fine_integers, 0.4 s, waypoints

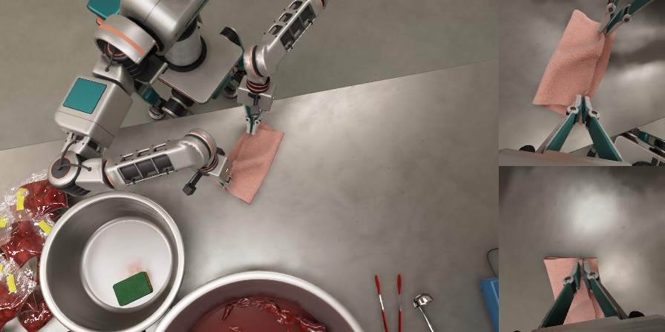R 548 -411 28, 24 3 -97, -95 -18 -25, 7. L 519 -223 28, 14 -35 -93, -96 -28 -4, 2. Camera 748 -588 1219, -14 21 -97, 83 55 0
54798,-41122,2779,-22697,18811,-2514,741,51878,-22313,2836,23114,-17509,4888,239

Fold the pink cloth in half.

58370,-40799,8671,-22689,18816,-2518,685,55483,-20341,8759,23114,-17510,4894,28
